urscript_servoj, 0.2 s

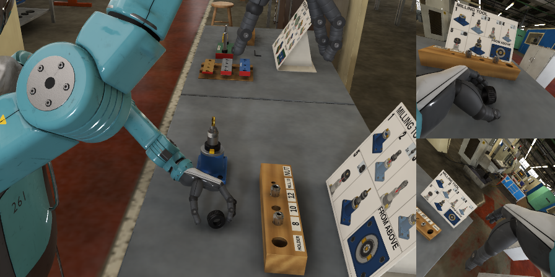R joints 125 2 -43 44 48 -113 29, 564 -104 529, 0 0 -100, 100 0 0, 96, tips 15 -12 123, 21 106 124, 4 106 125. L joints 44 62 -70 110 12 -14 117, 497 168 25, 15 -81 -57, -98 -18 0, 63, tips 15 -8 124, 21 -86 125, 4 -86 126. Torso joints 308. Base. Camera 450 -661 691, 3 88 -48, 100 -2 3
servoj([2.1894, 0.0311, -0.7558, 0.7655, 0.8312, -1.9678, 0.5121]) # right
rq_move(0) # right
set_thumb([0.015, -0.012, 0.123]) # right
set_index([0.021, 0.106, 0.124]) # right
set_middle([0.004, 0.106, 0.125]) # right
servoj([0.7745, 1.0823, -1.2197, 1.9150, 0.2149, -0.2409, 2.0456]) # left
rq_move(87) # left
set_thumb([0.015, -0.008, 0.124]) # left
set_index([0.021, -0.086, 0.125]) # left
set_middle([0.004, -0.086, 0.126]) # left
set_torso([0.308])
set_base([0.000, 0.000, 0.0000])

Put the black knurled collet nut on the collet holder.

servoj([2.1903, 0.0308, -0.7556, 0.7650, 0.8313, -1.9681, 0.5120]) # right
servoj([0.9087, 1.0944, -1.3496, 1.9499, 0.2356, -0.3294, 2.0453]) # left
rq_move(84) # left
